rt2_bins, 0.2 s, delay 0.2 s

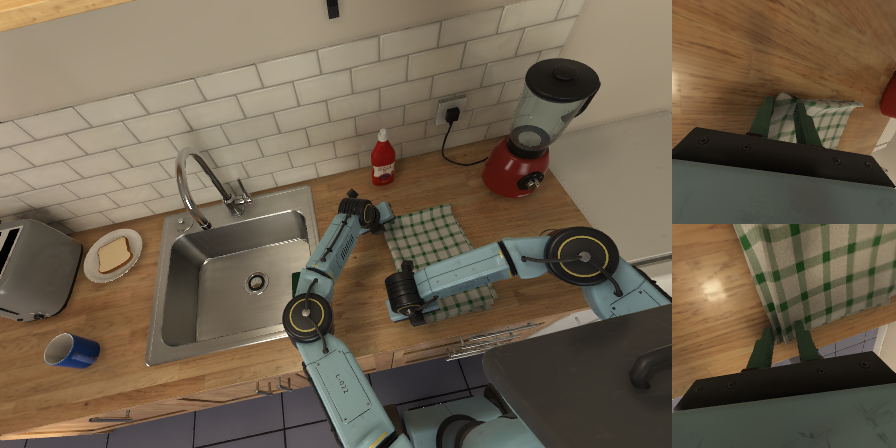R 346 110 937, 0 -24 -97, 0 -97 24, 30. L 632 121 939, 26 -44 -86, 0 -89 46, 30. Camera 145 257 1773, 53 1 -85, -18 -98 -13

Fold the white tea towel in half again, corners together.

0 128 131 129 136 128 128 186 128 133 129 134 127 128 186
